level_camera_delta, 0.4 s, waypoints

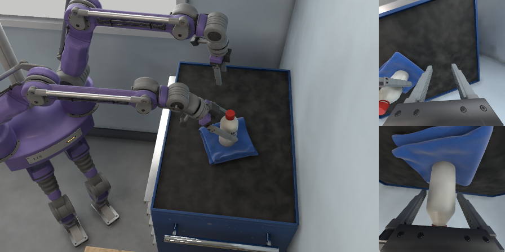R 142 1049 800, 77 64 -1, 2 0 100, 80. L 108 983 986, 13 98 14, 32 -17 93, 50. Camera 1134, 0 79 61, 100 0 0

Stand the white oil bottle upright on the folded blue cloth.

R446449502500500500500 L500500500500501500500
